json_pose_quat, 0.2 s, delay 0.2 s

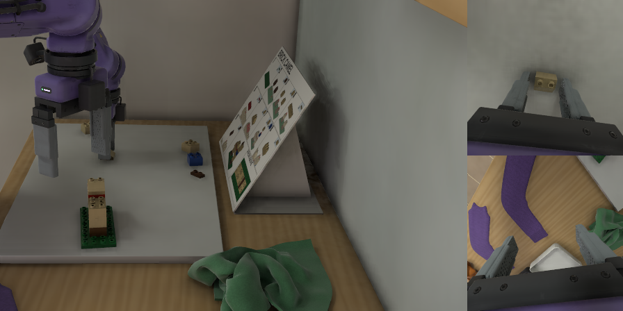R 454 -318 281, 0 0 -100, 56 83 0, 94. L 416 338 36, 0 0 -100, 4 100 0, 49. Base. Camera 617 -1268 662, 6 93 -37, 100 -5 5
{"right": {"position": [0.454, -0.318, 0.281], "rotation": [0.002, 0.296, 0.955, 0.000], "gripper": 0.094}, "left": {"position": [0.416, 0.338, 0.036], "rotation": [0.000, 0.022, 1.000, 0.002], "gripper": 0.049}, "base": [0.000, 0.000, 0.000]}

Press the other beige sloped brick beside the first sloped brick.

{"left": {"position": [0.416, 0.338, 0.034], "rotation": [0.001, 0.020, 1.000, 0.002]}}
